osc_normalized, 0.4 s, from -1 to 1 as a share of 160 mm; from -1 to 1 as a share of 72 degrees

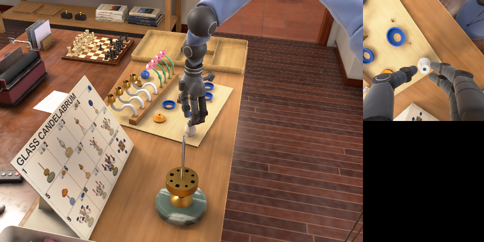R 421 -702 90, 1 0 -100, 0 100 0, 28, tips 0 -26 177, 15 25 178, -15 25 178. Base. Camera 961 223 861, -38 -71 -59, -89 46 3

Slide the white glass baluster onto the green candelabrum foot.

[0.002, 0.005, -0.067, 0.000, 0.000, 0.000, 0.62, 0.000, 0.000, 0.000, 0.000, 0.000, 0.000, 0.000, 0.000, 0.000, 0.000, 0.000, 0.000]
